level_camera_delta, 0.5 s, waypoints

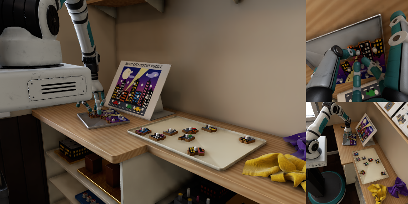R -300 322 1214, 0 100 0, 70 0 71, 22, tips 0 -19 146, 99 -32 140, 11 15 146, -11 15 146, -98 -32 140. Base. Camera 371, 0 23 97, 100 0 0

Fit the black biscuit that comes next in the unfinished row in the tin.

R577473424499499500502t500499500i513495490m500501500r499501500l486495490 B500500500
